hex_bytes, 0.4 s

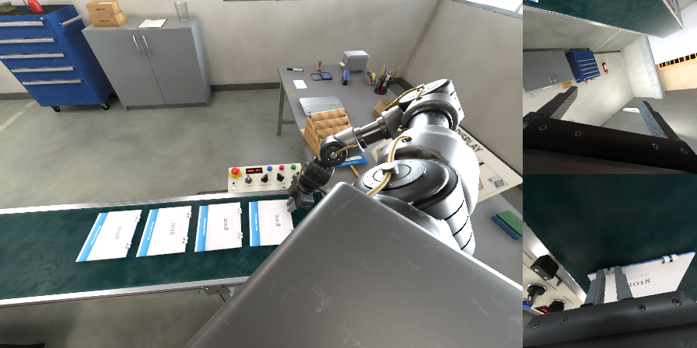R 111 670 425, -32 95 -2, 6 0 -100, 18. L -539 305 136, -80 22 56, -58 -52 -62, 110. Base. Head -46 49. Camera 689, 0 75 66, 100 0 0

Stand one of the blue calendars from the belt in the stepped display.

7ED7FC74B7F78327E3FFF800800800800800800000800800800800800
